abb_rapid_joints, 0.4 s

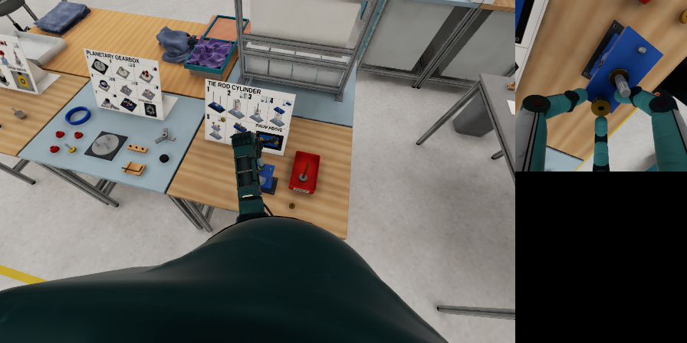R joints -19 22 80 -13 -63 -160, 550 141 960, 1 0 -100, -100 -2 -1, 41, tips 0 -29 152, 25 14 152, -25 15 152. Torso joints 842. Base. Camera 95 14 1720, 48 11 -87, 21 -98 0
MoveAbsJ [-19.3,21.7,80.0,-13.0,-63.4,-160.3], vmax, fine, tool0;
g_MoveTo 41.5;
Set_thumb [0.0,-29.0,151.9];
Set_index [25.0,14.4,151.9];
Set_middle [-25.4,14.6,152.3];
Set_torso [841.9];
Set_base [0.0,0.0,0.0];

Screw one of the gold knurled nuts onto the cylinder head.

MoveAbsJ [-19.0,21.3,80.3,-11.4,-62.5,-162.8], vmax, fine, tool0;
g_MoveTo 41.0;
Set_thumb [0.0,-28.0,151.9];
Set_index [25.1,14.4,151.9];
Set_middle [-24.5,14.1,152.3];
Set_base [-0.1,0.0,0.0];
